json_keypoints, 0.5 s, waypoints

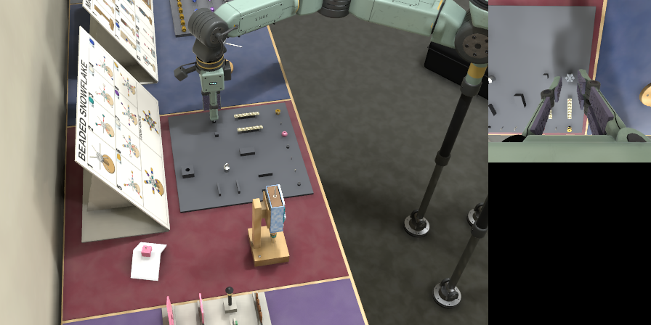R 869 -45 48, 0 0 -100, 0 -100 0, 27. Base. Camera 980 1059 1110, -11 -65 -75, -98 17 0
{"arm": {"points": [869.0, -45.3, 168.4, 869.3, -21.9, 48.4, 869.2, -69.0, 48.4]}, "base": [0.0, 0.0, 0.000]}

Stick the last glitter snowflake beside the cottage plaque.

{"arm": {"points": [869.2, -45.5, 148.3, 869.5, -22.1, 28.3, 869.5, -69.2, 28.4]}}
